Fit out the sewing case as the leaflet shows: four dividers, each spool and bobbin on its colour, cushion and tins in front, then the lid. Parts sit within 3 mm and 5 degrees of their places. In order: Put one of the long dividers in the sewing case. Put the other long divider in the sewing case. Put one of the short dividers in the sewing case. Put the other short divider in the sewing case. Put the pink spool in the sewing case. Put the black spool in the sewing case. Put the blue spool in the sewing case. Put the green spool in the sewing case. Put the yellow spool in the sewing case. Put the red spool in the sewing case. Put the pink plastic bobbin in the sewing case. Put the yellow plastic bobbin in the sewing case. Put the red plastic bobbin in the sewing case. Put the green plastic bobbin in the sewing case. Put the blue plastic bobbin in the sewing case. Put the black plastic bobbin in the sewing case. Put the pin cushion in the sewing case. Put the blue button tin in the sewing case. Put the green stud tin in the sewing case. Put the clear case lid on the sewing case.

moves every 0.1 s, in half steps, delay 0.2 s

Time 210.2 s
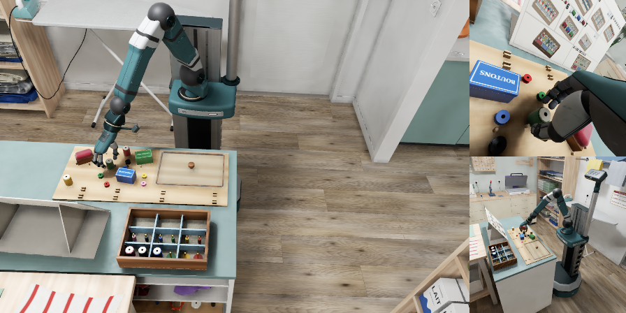C547 R390769489500600500437500422041t515519624i521575626m504575626e443652560

R501502501
Rt500505500i500494500m500494500
Rt500506500i500494500m500494500
Rt500506500i500494500m500494500
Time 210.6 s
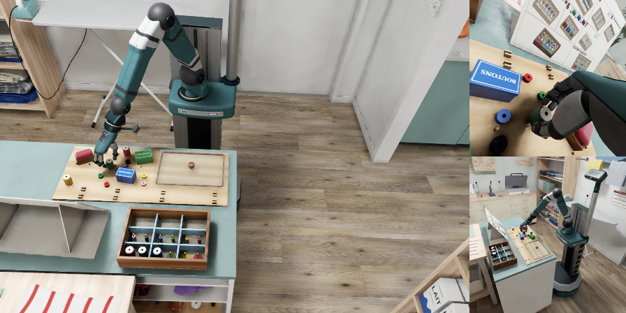C547 R390769489500600500437500422030t515523625i521569626m504569626e443652560

Rt500505500i500494500m500494500
Rt500501500i500494500m500499500
Rt500504499i500498499m501498499
Rt501508498i500496499m501497499
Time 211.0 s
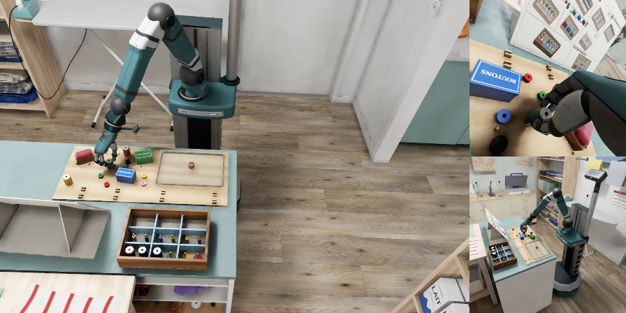C547 R390769489500600500437500422022t515526625i521563626m504564626e443652560

Rt501511497i500496498
Rt501509498m500497499
Ri499495498m500496498
hold
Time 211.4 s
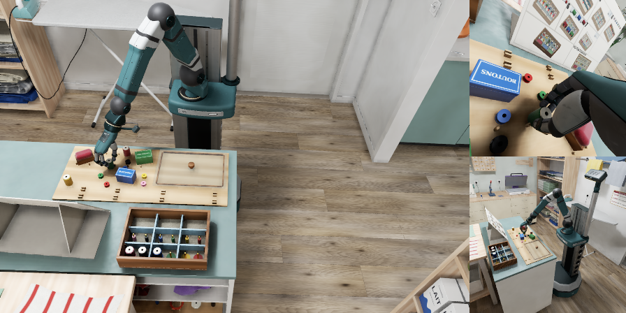C547 R390770489500600500437500422021t515528624i522563626m504565626e443652560

hold
R500490500
R501480501
R501464501
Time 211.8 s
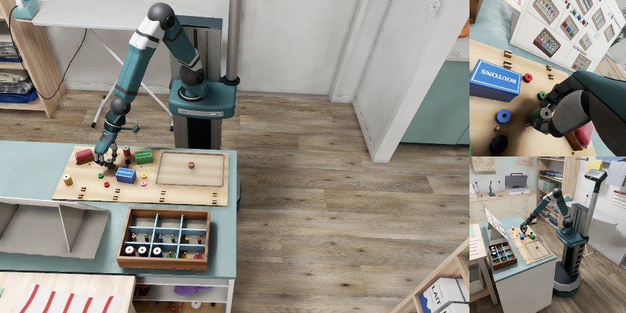C547 R390769489500600500437500422021t516528625i521563625m504564625e443652561

R500454500
R499444499
R501440493500498500500
R514448477500494500500
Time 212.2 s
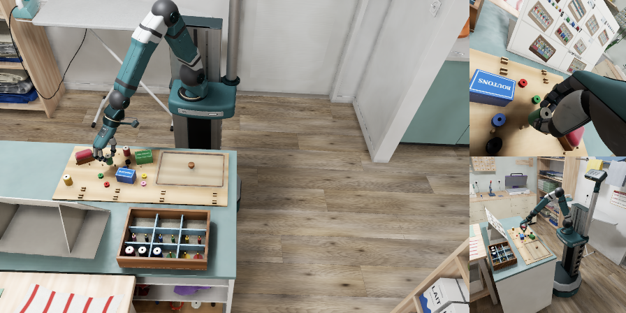C547 R390760489500600500437500422021t516528625i521563625m504564625e447650565

R531466458500488500500
R544484439500484500500
R553496431500482500500
R560500421500480500500
